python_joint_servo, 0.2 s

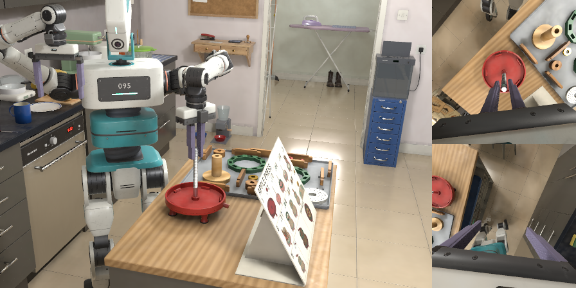R joints 144 45 -103 96 -48 111 -105, 360 -230 1260, 0 0 -100, -34 -94 0, 128. L joints 117 21 -115 60 -61 91 58, 576 184 1089, 0 0 -100, -42 91 0, 24. Torso joints 387. Base. Camera 1996 -168 1679, -90 27 -35, 28 96 2
right.servo_j([2.520, 0.785, -1.799, 1.682, -0.846, 1.941, -1.834])
right.gripper.move(0.128)
left.servo_j([2.037, 0.369, -2.006, 1.054, -1.070, 1.582, 1.021])
left.gripper.move(0.024)
torso.move(0.387)
base.move(0.000, 0.000, 0.000)

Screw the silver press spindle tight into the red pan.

right.servo_j([2.519, 0.785, -1.800, 1.683, -0.847, 1.939, -1.834])
left.servo_j([2.064, 0.357, -2.066, 1.053, -1.019, 1.557, 1.527])
